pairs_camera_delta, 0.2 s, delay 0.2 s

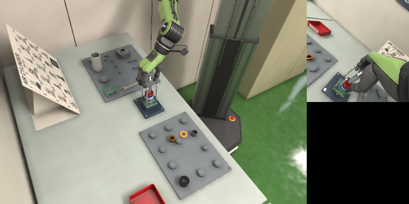R -16 -85 1015, -7 63 77, -80 42 -42, 40, tips 15 19 124, 24 74 125, 6 74 125, -10 40 66. Base. Camera 881, 3 -64 -77

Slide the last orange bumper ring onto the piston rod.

position x=+7 y=-19 z=-41 rotation rx=-0.2 ry=+2.6 rz=+3.4 thumb thumb_x=+0 thumb_y=+0 thumb_z=+0 index index_x=+0 index_y=+0 index_z=+0 middle middle_x=+0 middle_y=+0 middle_z=+0 ring ring_x=+0 ring_y=+0 ring_z=+0 | base forward=+0 left=+0 turn_left=+0.0
